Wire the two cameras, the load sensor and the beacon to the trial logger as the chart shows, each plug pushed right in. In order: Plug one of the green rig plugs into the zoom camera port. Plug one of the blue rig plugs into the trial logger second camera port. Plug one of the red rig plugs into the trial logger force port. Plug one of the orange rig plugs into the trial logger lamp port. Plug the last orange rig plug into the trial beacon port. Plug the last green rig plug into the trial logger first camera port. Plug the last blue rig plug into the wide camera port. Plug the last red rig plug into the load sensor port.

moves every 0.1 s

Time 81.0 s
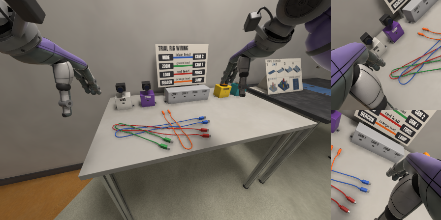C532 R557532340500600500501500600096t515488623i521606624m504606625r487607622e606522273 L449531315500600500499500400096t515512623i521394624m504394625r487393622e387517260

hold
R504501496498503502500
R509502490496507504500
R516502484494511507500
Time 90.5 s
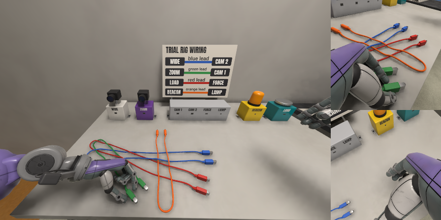C531 R588537304434575505562550560096t515488623i521606624m504606625r487607622e627531227 L474594289550577459437499422010t516471625i515436625m506456574r490460566e378543244

hold
hold
Lt499499500
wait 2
L500500500501500499500t499496499i500501500
L500500500501499499500t499494500i500503501
L500497500
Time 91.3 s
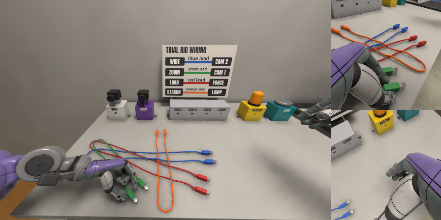C532 R588537304434575505562550560096t515488623i521606624m504606625r487607622e627531227 L474594289550577460438500422006t515468624i515437625m506456574r490460566e378543243

L500493500t500496500i501505500
L500486500t500495500i501507500
L500481500t500499499i500503499
L500480499t501493498i501507498m500500499r500500499
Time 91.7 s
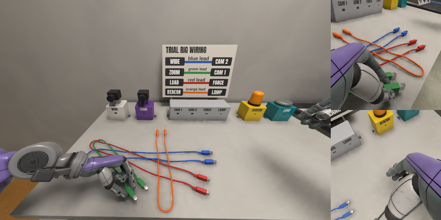C532 R588537304434575505562550560096t515488623i521606624m504606625r487607622e627531227 L474589289551577461438500421002t515465625i516440626m506456574r490460566e378541242

L500482500t502487495i502511495m500500497r500500497
L500486500t502484495i503514495
L500488500m500500497r500500497
Li502514495m500500497r500500497
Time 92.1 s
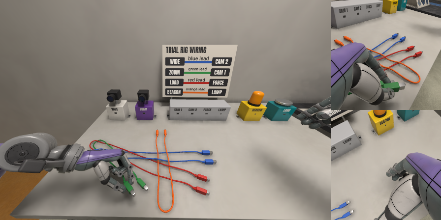C532 R588537304434575505562550560096t515488623i521606624m504606625r487607622e627531227 L474583289551577461438500421000t515464624i517441626m506456571r490460563e377540241

L500498500m500500497
Lm500500497r500500497
hold
L500500501m500500497r500499497
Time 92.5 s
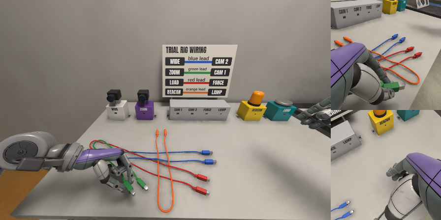C532 R588537304434575505562550560096t515488623i521606624m504606625r487607622e627531227 L474582289551577460438500421000t515464624i516441626m506456568r490460559e377540241

L500498505498496502500
L499495511495490504500m500500497r500499498
L499492516492485506500
L498491520490482507500
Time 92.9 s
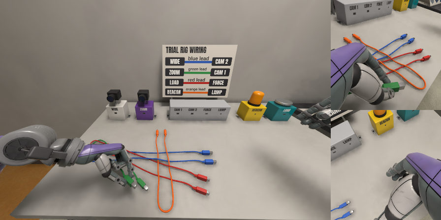C532 R588537304434575505562550560096t515488623i521606624m504606625r487607622e627531227 L474580293552577462449492415000t515464624i516441626m506456564r490458557e378539243

L498490524488479508500m500499498r500498499
L498489527486476508500
L498489529485475507500
L497489529484474506500e512490526
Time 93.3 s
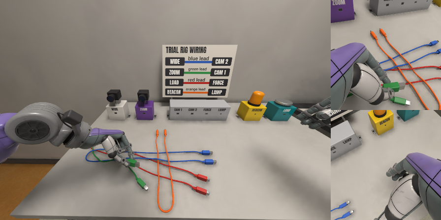C532 R588537304434575505562550560096t515488623i521606624m504606625r487607622e627531227 L473576304556575464480470407001t515464624i516441626m506455562r490456556e381537252

L497490529484475504500e511489524
L497490530484475503500
L497492529483475501500
L497493530483475500500
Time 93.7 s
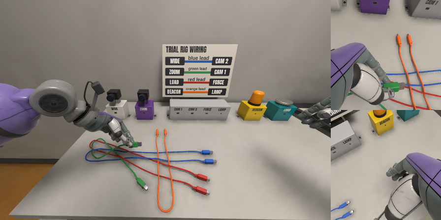C532 R588537304434575505562550560096t515488623i521606624m504606625r487607622e627530228 L472571316565569469515448416001t515464624i516441626m506455562r490456556e386533262

L497496530483475498500
L497498531484475496500
L496501531484474494500
L496505530484475493500
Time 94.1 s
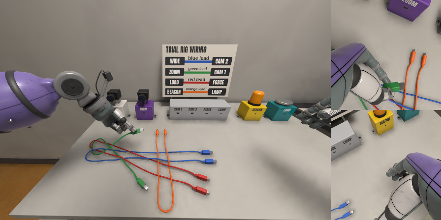C532 R588537304434575505562550560096t515488623i521606624m504606625r487607622e627530228 L471569330579558479538428442001t515464624i516441626m506455562r490456556e391533269

L497508529485475492500
L497510528487475490500e507503508
L497512529488475488500
L497513528489476487500
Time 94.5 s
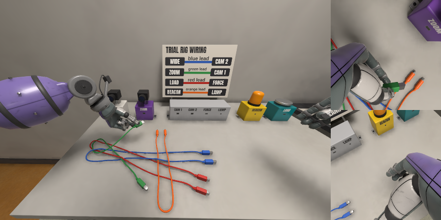C532 R588537304434575505562550560096t515488623i521606624m504606625r487607622e627531227 L470573343590543500542413474001t515464624i516441626m506455562r490456556e395535274

L497515527490475486500
L498514526492475486500
L498516526494475485500t503486495
L499516525495476484500
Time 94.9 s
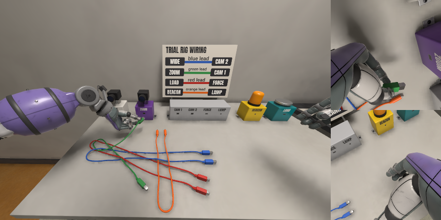C532 R588537304434575505562550560096t515488623i521606624m504606625r487607622e627531227 L469579355592525528527404498001t515464624i516441626m506455562r490456556e396541275

L498515523497477484500
L499513521499480486500
L499510517500484489500e501507500
L500509513500488491500
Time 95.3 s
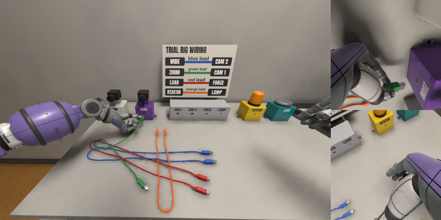C532 R588537304434575505562550560096t515488623i521606624m504606625r487607622e627531227 L469584365584508553506400506000t516463624i516441626m506455562r490456556e397546275

L500505507500493495500
hold
hold
L500498504501500501500
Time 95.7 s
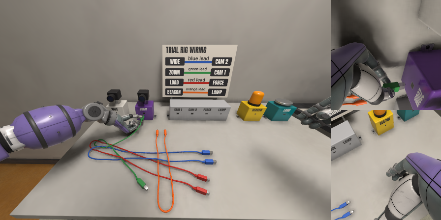C532 R588537304434575505562550560096t515488623i521606624m504606625r487607622e627531227 L468585367581505559501400507000t516463624i516441626m506455562r490456556e397547275

L500498508502500502500
L501498508
L501500506
L500500504
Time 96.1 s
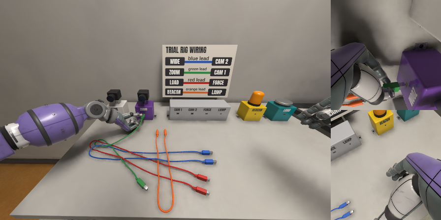C532 R588537304434575505562550560096t515488623i521606624m504606625r487607622e627531227 L469584370581505559503400505000t516463624i516441626m506455562r490456556e399547276

L499500504
L500500504500498500500
L502500504500497500500
hold
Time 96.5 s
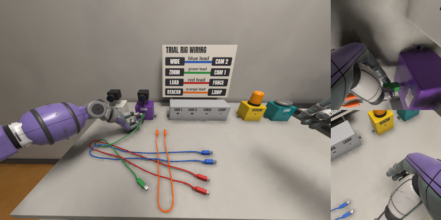C532 R588537304434575505562550560096t515488623i521606624m504606625r487607622e627531227 L469585372580505560503400505000t516463624i516441626m506455562r490456556e400547277

hold
hold
L500499503t504478491i504523490m500500501r500501501
L500498505t505469485i506531484
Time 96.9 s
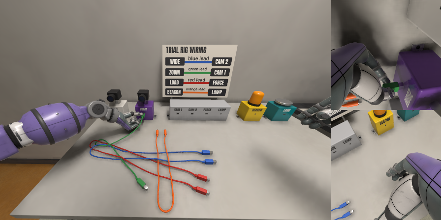C532 R588537304434575505562550560096t515488623i521606624m504606625r487607622e627531228 L469584372579505561503400505000t515463624i516441625m506455563r490457556e400547278

L501497505t505468485i506532484
L500497506i507532483
L500497507r500499499
L501497507m500500499
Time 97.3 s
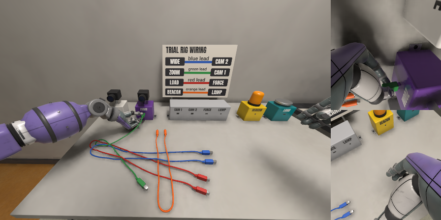C531 R588537304434575505562550560096t515488623i521606624m504606625r487607622e627531228 L469584373580506560503400506000t515462624i516441625m507455563r490457556e401547279

L501496508
L501495509
L501495510
L501495511t505470485
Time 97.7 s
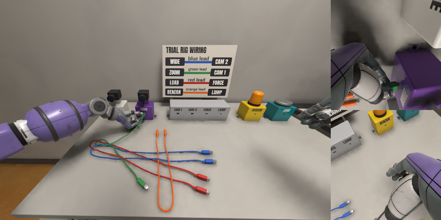C531 R588537304434575505562550560096t515488623i521606624m504606625r487607622e627531228 L469584374580506560503400506000t514461624i515440626m507455562r490456555e402547280

L501495512
L502495512
L502496511
hold
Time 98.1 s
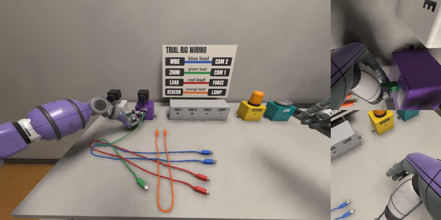C531 R588537304434575505562550560096t515488623i521606624m504606625r487607622e627531228 L469584376580507560503400507000t512459623i515439626m507455562r490456555e403547280

hold
hold
L500497501
L500499496t505478490i505527488
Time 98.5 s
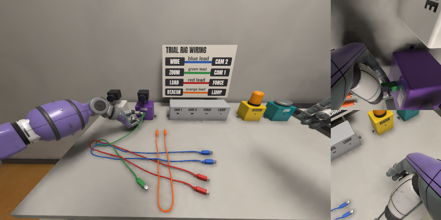C532 R588537304434575505562550560096t515488623i521606624m504606625r487607622e627531227 L469584375579506560503400506000t513460623i515439626m507455562r490456555e402547280

L500500497t501492497i502510497
L500499499t499500500i500499500
Lt498501500i499499500
L499500499t498501500i499499500
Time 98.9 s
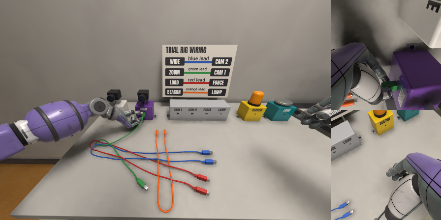C532 R588537304434575505562550560096t515488623i521606624m504606625r487607622e627531227 L469584375579505561503400505001t512461623i515435626m507455562r490456555e402547279

L498500498t499502499i499499499
L496499497t500507500i499497499m500500502r500501502
L492498495t502508501i500497499r500501505
L488498492m500500505r500501505
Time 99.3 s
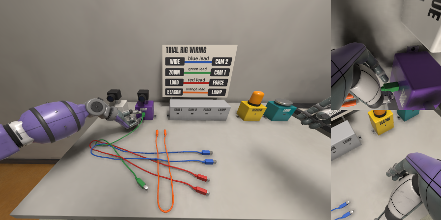C532 R588537304434575505562550560096t515488623i521606624m504606625r487607622e627531227 L466583373579505561503400505010t513468624i515433625m507455564r490458559e400547278

L483497489t502504501i500501500m500501508r500501505
L481495486i500503500r500501505
L486487480t501501500m500499504r500501504
L495479475m500500502r500501503e482486481
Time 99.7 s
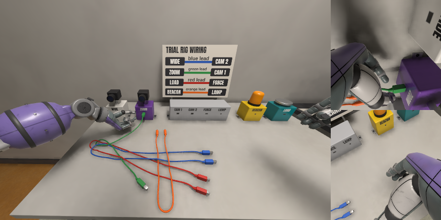C532 R588537304434575505562550560096t515488623i521606624m504606625r487607622e627531227 L460579366579505561503400505011t514471624i515435625m507456572r490459565e394546271

L500475474m500500502e483483481
L501477476
L500483482t501500500m499500502
L500488488
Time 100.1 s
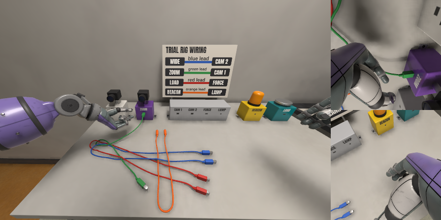C532 R588537304434575505562550560096t515488623i521606624m504606625r487607622e627531227 L460571357579505561503400505010t515471624i515435625m506456574r490459566e388540264

L500494494
hold
hold
hold
B500499500
